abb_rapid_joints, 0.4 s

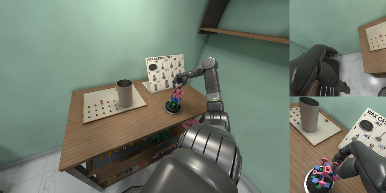R joints -13 59 72 85 84 -103 -20, 274 -634 167, 6 28 -96, 100 -3 5, 5, tips 15 35 124, 24 55 126, 6 56 125, -10 43 56, -22 42 51. L joints 139 20 -67 88 97 -116 71, 367 50 510, 0 1 -100, -100 0 0, 96, tips 15 12 123, 21 -106 124, 4 -106 125, -13 -107 122, -28 -104 102. Torso joints 250. Head -49 37. Camera 96 -68 530, 48 -60 -64, -75 -66 6
T_ROB_R: MoveAbsJ [-13.1,59.5,71.5,85.3,84.3,-103.4,-20.4], vmax, fine, tool0;
T_ROB_R: g_MoveTo 5.3;
T_ROB_R: Set_thumb [15.2,35.0,124.2];
T_ROB_R: Set_index [23.8,54.9,125.8];
T_ROB_R: Set_middle [6.1,55.8,125.3];
T_ROB_R: Set_ring [-10.0,42.9,56.0];
T_ROB_R: Set_little [-21.9,41.6,50.8];
T_ROB_L: MoveAbsJ [139.5,19.9,-67.1,87.8,97.2,-115.7,70.8], vmax, fine, tool0;
T_ROB_L: g_MoveTo 96.0;
T_ROB_L: Set_thumb [15.3,12.0,123.1];
T_ROB_L: Set_index [21.1,-105.7,124.2];
T_ROB_L: Set_middle [4.0,-106.2,125.3];
T_ROB_L: Set_ring [-12.5,-106.9,121.5];
T_ROB_L: Set_little [-28.1,-104.4,102.2];
Set_torso [250.5];
Set_head [-48.9,36.6];

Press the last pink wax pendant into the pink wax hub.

T_ROB_R: g_MoveTo 10.7;
T_ROB_R: Set_thumb [15.2,33.0,124.3];
T_ROB_R: Set_index [23.8,60.2,125.8];
T_ROB_R: Set_middle [6.1,59.4,125.3];
T_ROB_R: Set_ring [-10.0,41.3,61.7];
T_ROB_R: Set_little [-21.4,40.0,55.4];
